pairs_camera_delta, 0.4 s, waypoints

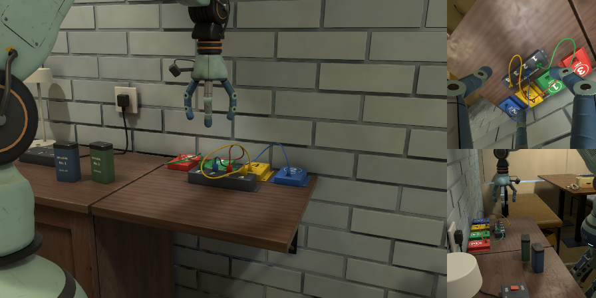R -34 -81 952, -1 96 27, 2 -27 96, 99, tips 0 -59 148, 49 28 148, -49 28 147. Base. Camera 1159, 1 -97 -26

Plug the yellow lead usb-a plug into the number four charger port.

position x=-24 y=+7 z=-56 rotation rx=-0.4 ry=-7.7 rz=-1.9 grip=+43 thumb thumb_x=+0 thumb_y=-24 thumb_z=-1 index index_x=+21 index_y=+12 index_z=-1 middle middle_x=-22 middle_y=+13 middle_z=-1
